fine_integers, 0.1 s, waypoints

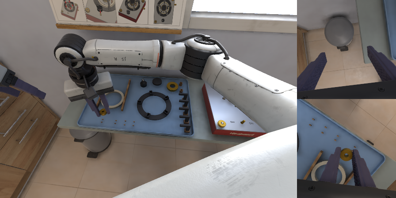R 461 46 85, 0 0 -100, 1 100 0, 26. L 590 286 144, 28 -14 -95, -44 -90 0, 93. Base. Head -20 52. Camera 141 -25 516, 58 -21 -79, -34 -94 0
46112,4567,8503,136,31386,30,2600,59027,28617,14362,29579,-6786,4682,9348,0,0,0,-3498,9059

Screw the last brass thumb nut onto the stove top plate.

45651,1167,9318,-2327,31302,34,2118,59020,28580,14387,29601,-6766,4729,9348,-6,0,-1,-3492,9043
